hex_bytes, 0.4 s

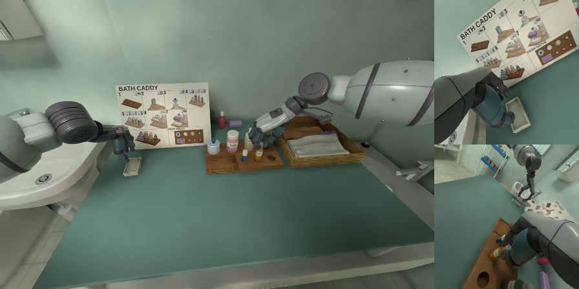R 179 408 465, -5 99 12, -99 -3 -9, 7, tips 22 44 153, 30 72 154, 6 70 155. L -363 442 448, 0 100 -1, 17 -1 -99, 41, tips 22 -27 153, 30 -88 155, 5 -89 154. Base. Head -6 41. Camera 528, 0 66 75, 100 0 0

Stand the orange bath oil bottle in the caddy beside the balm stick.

80780984A800800800FFF7F27FE8088077F37FE800800800800800800800800800A7A800800800800800800800800800800800800800800
